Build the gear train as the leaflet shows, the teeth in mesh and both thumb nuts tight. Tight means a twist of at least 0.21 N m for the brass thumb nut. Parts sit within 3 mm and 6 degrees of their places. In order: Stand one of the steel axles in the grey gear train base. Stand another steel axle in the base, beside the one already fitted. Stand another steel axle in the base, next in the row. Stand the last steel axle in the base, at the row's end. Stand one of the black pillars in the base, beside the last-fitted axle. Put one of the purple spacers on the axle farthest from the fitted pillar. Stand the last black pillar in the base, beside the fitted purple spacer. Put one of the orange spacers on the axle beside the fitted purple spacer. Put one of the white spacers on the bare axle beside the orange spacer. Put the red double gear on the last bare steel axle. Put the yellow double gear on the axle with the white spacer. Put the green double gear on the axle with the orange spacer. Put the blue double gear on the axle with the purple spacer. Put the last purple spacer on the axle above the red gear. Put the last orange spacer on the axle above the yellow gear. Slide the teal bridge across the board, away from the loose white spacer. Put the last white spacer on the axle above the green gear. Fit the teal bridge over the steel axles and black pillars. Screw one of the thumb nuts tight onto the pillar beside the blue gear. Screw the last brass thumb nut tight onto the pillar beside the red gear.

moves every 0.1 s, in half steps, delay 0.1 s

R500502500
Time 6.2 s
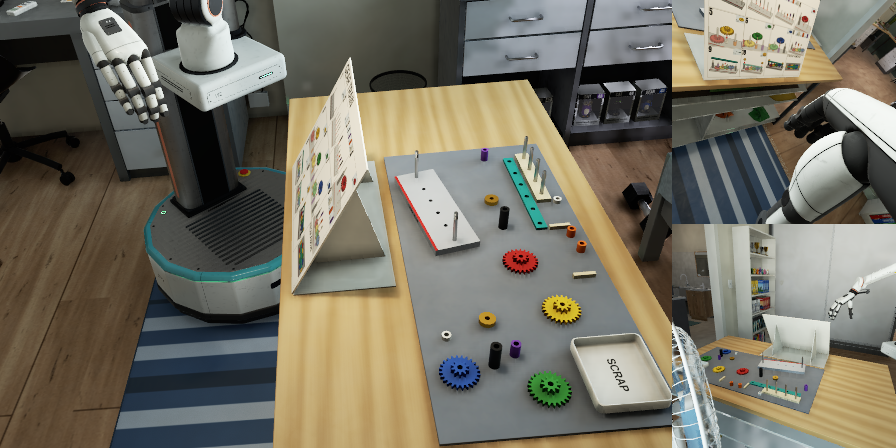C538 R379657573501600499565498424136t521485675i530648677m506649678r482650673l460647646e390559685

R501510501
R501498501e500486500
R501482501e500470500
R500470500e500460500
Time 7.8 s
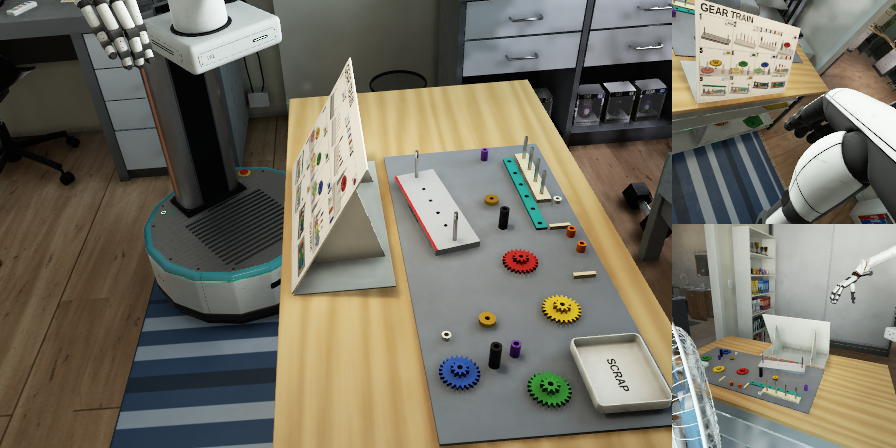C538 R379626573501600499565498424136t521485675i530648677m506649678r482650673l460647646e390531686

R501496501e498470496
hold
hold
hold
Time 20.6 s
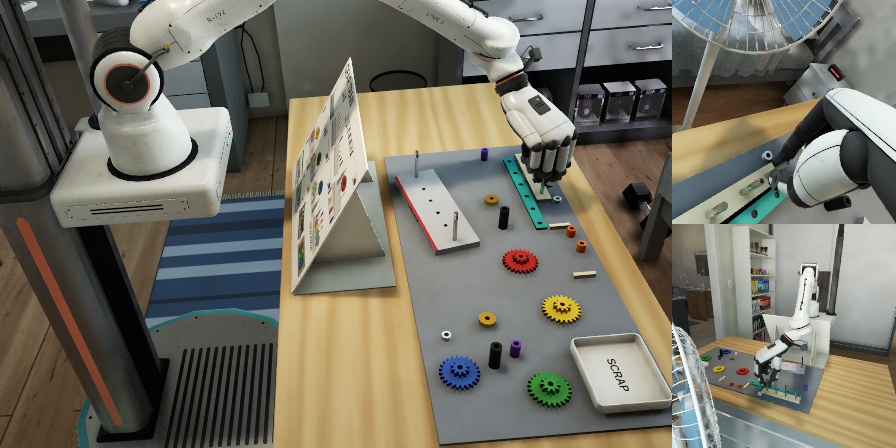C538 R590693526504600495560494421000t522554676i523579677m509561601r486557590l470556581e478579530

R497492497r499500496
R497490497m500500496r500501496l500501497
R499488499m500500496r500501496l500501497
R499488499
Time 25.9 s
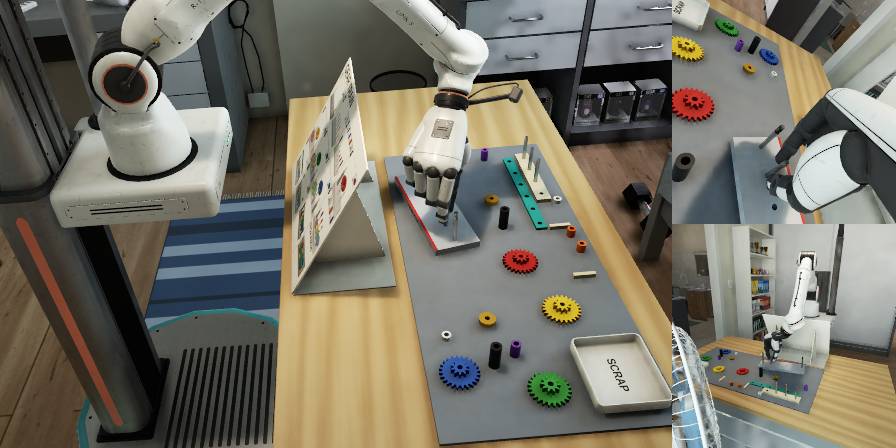C538 R538693502497600492461491408007t521547676i523586678m509564591r486558582l469559574e470563524

Rt500499500i499501500r500500504l501498506
R499492499m499501505r500500503l500501504
R499474499m499500503r500500503l501500503
R500450500m500500503r500500503
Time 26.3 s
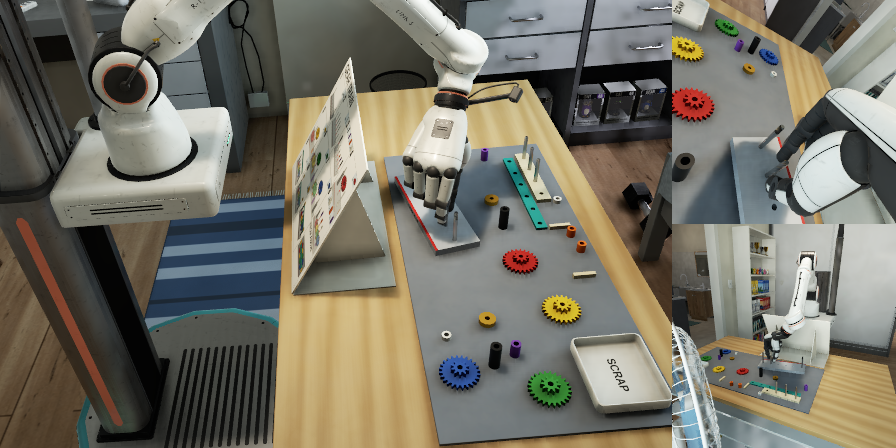C538 R538692502497600492461491408010t521544676i522589678m509562602r486557589l469557582e470563524

R501428501500498500500r500500503
R512416508500494500500m500500502r500500503
R529414519501484501500l500500501
R547430529501476501500
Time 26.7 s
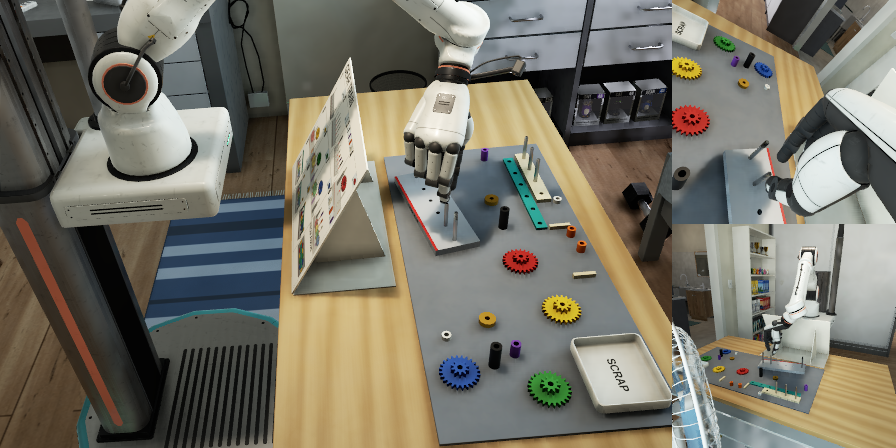C538 R539677503498600492463492407010t521544676i522589678m509562605r486557593l470556584e465556524

R558458537500470500500
R561484543500466500500
R563498544500462500500
R564502543501462499500
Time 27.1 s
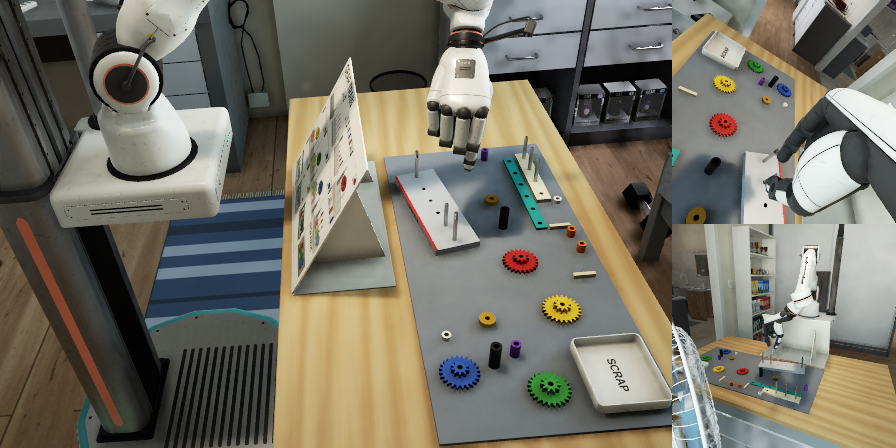C538 R551667511498600492484492402010t521544676i522589678m509562605r486557594l469556585e463555527

R564504543501464499500
R564502543501464499500
R564502543503464497500
R564500543503462497500
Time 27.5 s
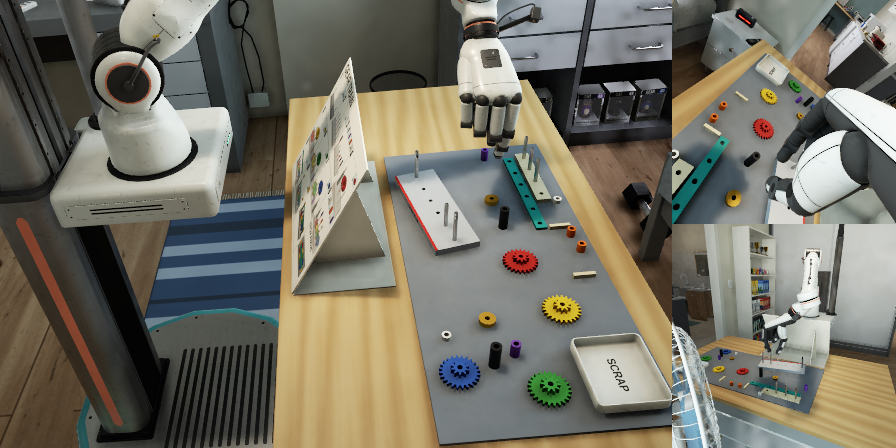C538 R565667520499600492511492401010t521544676i522589678m509562605r486557594l469556585e466560531

R564502543503462497500
R563506544503462497500
R563512544503464497500
R557528539503468497500
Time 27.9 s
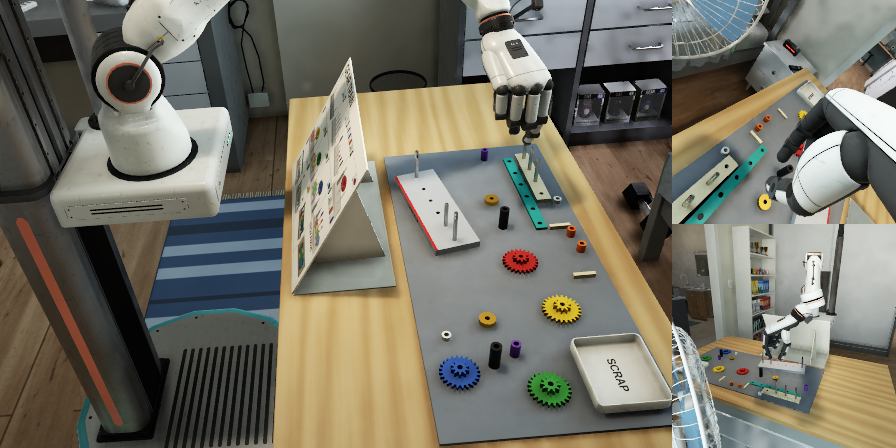C538 R580667531501600493541494409010t521544676i522589678m509562605r486557594l469556585e470567534

R544554529501474496500
R529566519501482496500
R513556509
R504534501503496497500
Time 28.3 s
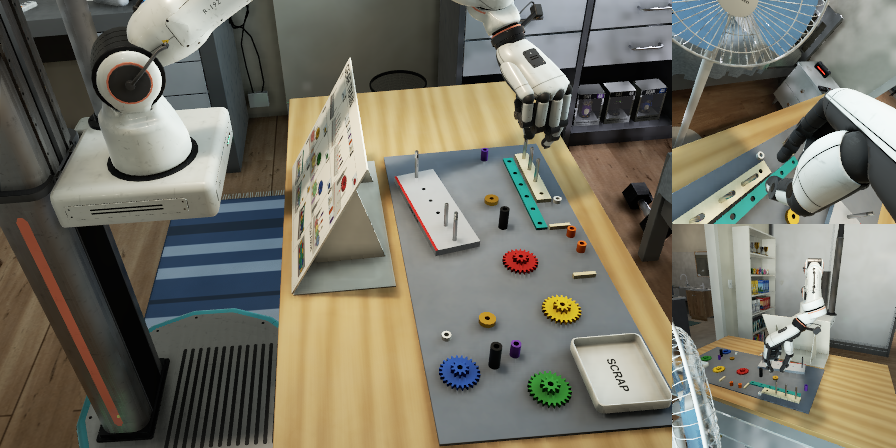C538 R588676537502600494555494417010t521544676i522589678m509562605r486557594l469556585e474574535

R499516499
R499506499
hold
hold
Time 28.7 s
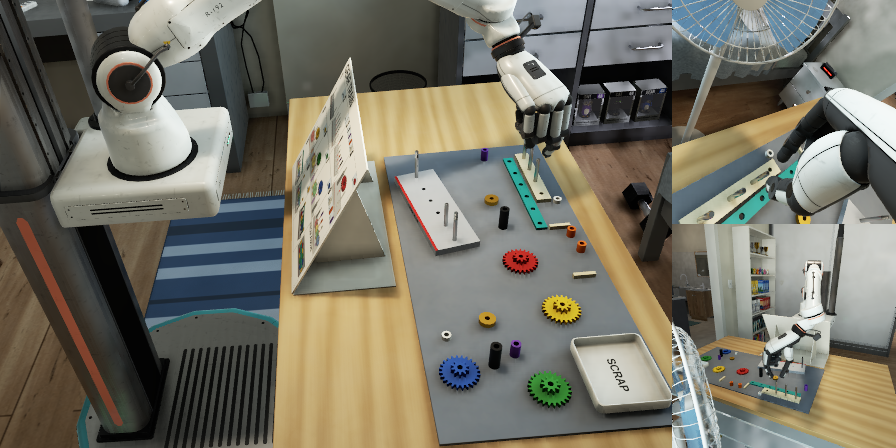C538 R589681538503600495556494418010t521544676i522589678m509562605r486557594l469556585e475576535

hold
R501516496
R504532493
R503544494
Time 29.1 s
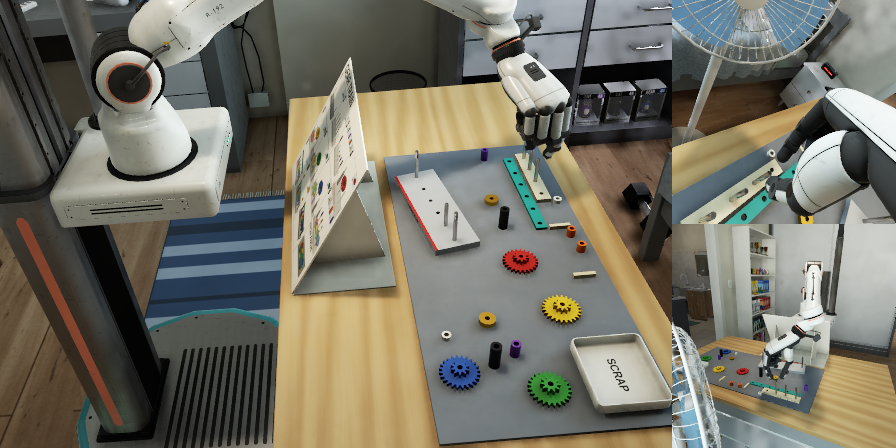C538 R590683537503600495556494418010t521544676i522589678m509562605r486557594l469556585e475576536

R500544497
R496538499
R497530500t500501500i500498500
R499518499t500504500i500496500
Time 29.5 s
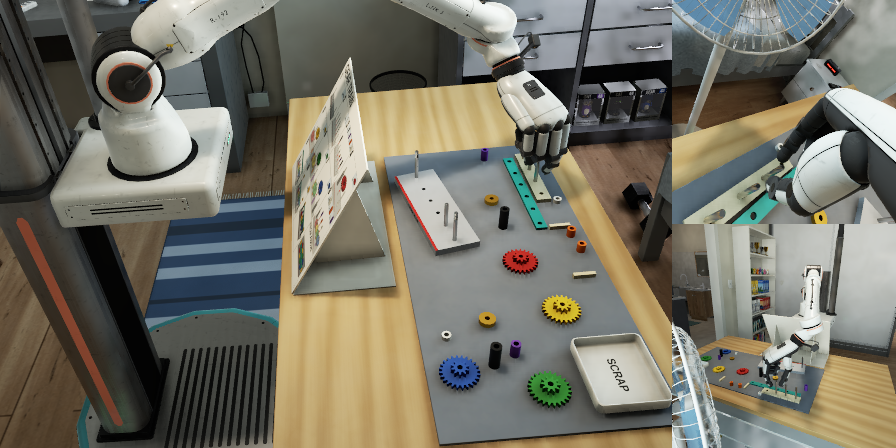C538 R590692537503600495556494418010t521544676i522589678m509562605r486557594l469556585e478582536

R499508499
Rt500503500i501496500
Rt500503500i501496500
Rt500503500i501496500
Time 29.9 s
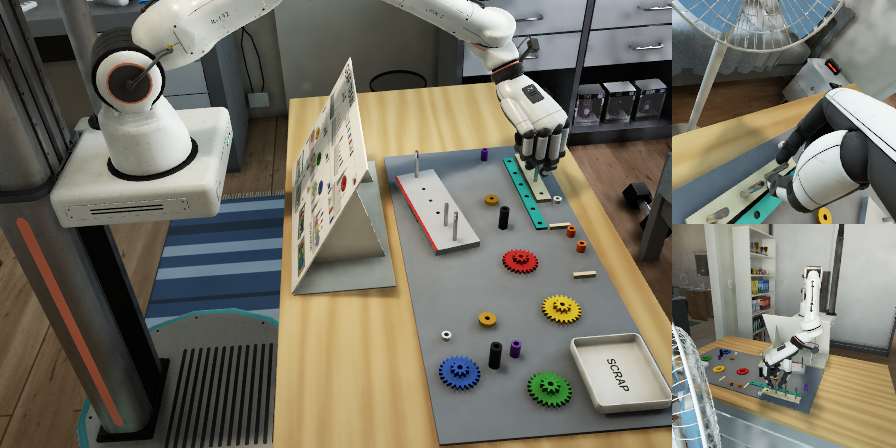C538 R590693537503600495556494418004t522548676i522585678m509562606r486557594l469556585e478583536

Rt500503500i500496500
Rt500503500i500496500
Rt500503500i500496500
Rt499503500i500496500
